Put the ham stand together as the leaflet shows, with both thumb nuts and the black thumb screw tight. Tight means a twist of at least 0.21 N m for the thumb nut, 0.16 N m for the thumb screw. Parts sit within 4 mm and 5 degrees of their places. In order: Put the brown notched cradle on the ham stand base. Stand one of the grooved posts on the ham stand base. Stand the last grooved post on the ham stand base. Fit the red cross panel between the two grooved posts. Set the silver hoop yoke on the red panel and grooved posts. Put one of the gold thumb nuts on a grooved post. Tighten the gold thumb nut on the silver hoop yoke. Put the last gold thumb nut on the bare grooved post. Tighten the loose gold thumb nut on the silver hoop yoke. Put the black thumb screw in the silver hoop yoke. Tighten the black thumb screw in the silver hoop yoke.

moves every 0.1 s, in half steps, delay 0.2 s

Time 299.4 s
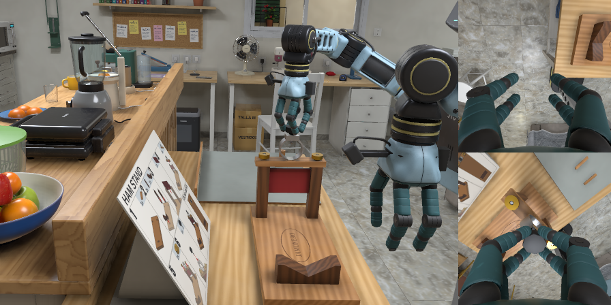C519 R545575520495600503569501572008t519488629i519512629m481513630r481486630e587528582 L563572389501600499496502600046t519531631i519469631m481469631r481531631e632552379

R503494503500564500500
R503494503500538500500
hold
Rt499512495i501480490m501476487r501524487
hold
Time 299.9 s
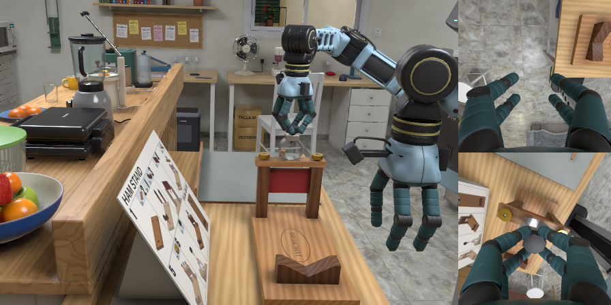C519 R545575519497600505593501536008t519488629i519512629m481514630r481486630e588526582 L563572389501600499496502600046t519531631i519469631m481469631r481531631e632552379

hold
R503494503500526500500
R503494503500546500500
R503494503500546500500
hold
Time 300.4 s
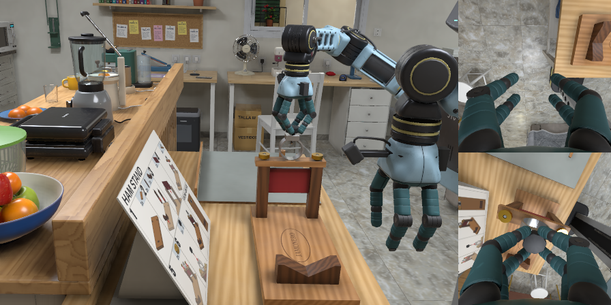C519 R545575519497600505595501530008t519488630i519512629m481514630r481486630e588526582 L563572389501600499496502600046t519531631i519469631m481469631r481531631e632552379

Ri501481491m501476487r501523488
R504494501500506500500
hold
hold
R504494501499518502500t499512495i501482490m501477487r501522488
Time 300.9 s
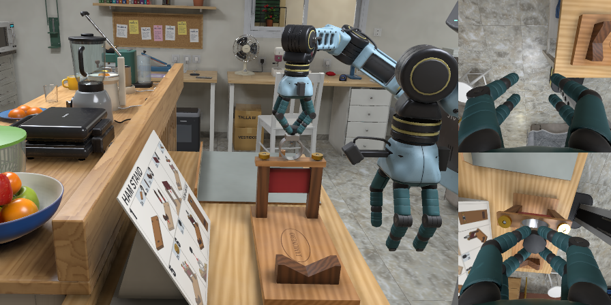C519 R545575518498600506599501514008t519488630i519512629m481514630r481487630e589525581 L563572389501600498496502600046t519531631i519469631m481469631r481531631e632552379

R503494503499530502500i501482490m501477487r501522488e506490493
R503494503499530502500t499511495i501482491m501477487r501522488e506490493
Re504492493
R503494503500510500500
hold
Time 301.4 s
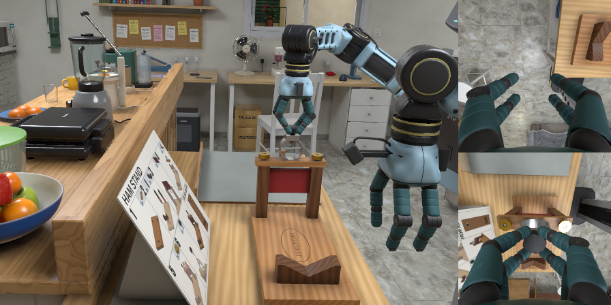C519 R545575518499600506600501502008t519487630i519512629m481513630r481487630e589524581 L564572389501600499496502600046t519531631i519469631m481469631r481531631e632552379

Rt499513495i501481491m501476487r501523488
hold
Rt500510496i501486493m501481491r501518491
Rt500503499i500495498m500493498r500506498
Rt500499500i500501500m500501500r500499500
Rt500497500i500503500m500503500r500497500
Rt500495500i500505500m500505500r500495500
Rt500488500i500513500m500512500r500488500
Rt500489501i500514501m500513500r500487500
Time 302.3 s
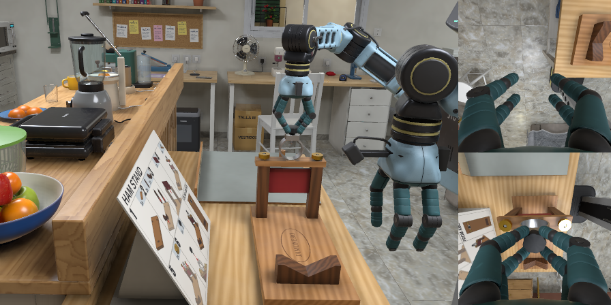C519 R545574518499600506600501499014t519485630i519514630m481516631r481484630e590523581 L563572389501600499496502600046t519531631i519469631m481469631r481531631e631552379

Rm500509500r500491500
Ri500505500m500503500r500497500
Ri500501500
Ri500499500
hold
hold
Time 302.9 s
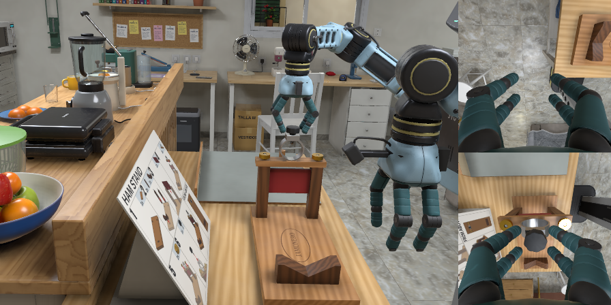C519 R545574518499600506600501499038t519473631i519528631m481528631r481473631e590523581 L564572389501600499496502600046t519531631i519469631m481469631r481531631e631552379

hold
hold
R501502502
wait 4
R504476501
R505452505
R512428537
